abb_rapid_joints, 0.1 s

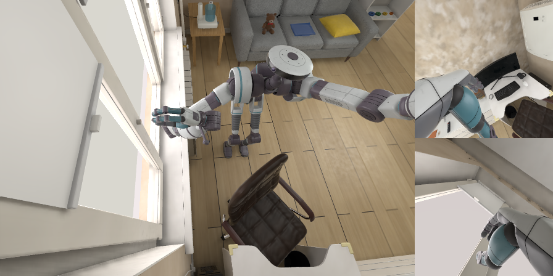R joints 72 61 0 129 -42 -86 11, 490 -630 1543, 2 -100 1, 21 2 98, 38, tips 21 29 153, 30 87 155, 6 87 154. L joints 150 17 -45 45 53 -115 17, 789 212 1649, 0 0 -100, -100 0 0, 119, tips 21 14 152, 30 -130 154, 6 -130 154. Torso joints 430. Camera 895 -499 2185, -44 7 -90, 9 100 3
T_ROB_R: MoveAbsJ [72.2,61.1,-0.2,128.9,-42.1,-86.0,11.0], vmax, fine, tool0;
T_ROB_R: g_MoveTo 37.6;
T_ROB_R: Set_thumb [20.8,29.2,152.7];
T_ROB_R: Set_index [29.5,87.1,154.6];
T_ROB_R: Set_middle [5.7,87.3,154.2];
T_ROB_L: MoveAbsJ [149.6,17.0,-44.6,45.0,52.6,-115.2,17.3], vmax, fine, tool0;
T_ROB_L: g_MoveTo 119.0;
T_ROB_L: Set_thumb [21.4,13.5,151.9];
T_ROB_L: Set_index [29.9,-129.6,153.6];
T_ROB_L: Set_middle [5.8,-130.1,154.5];
Set_torso [429.9];

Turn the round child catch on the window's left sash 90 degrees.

T_ROB_R: MoveAbsJ [63.2,56.4,8.9,133.4,-43.4,-83.5,6.9], vmax, fine, tool0;
T_ROB_R: g_MoveTo 37.8;
T_ROB_R: Set_thumb [20.9,29.1,152.8];
T_ROB_R: Set_index [29.5,87.9,154.7];
T_ROB_L: MoveAbsJ [149.5,17.0,-44.7,45.0,52.6,-115.1,17.2], vmax, fine, tool0;
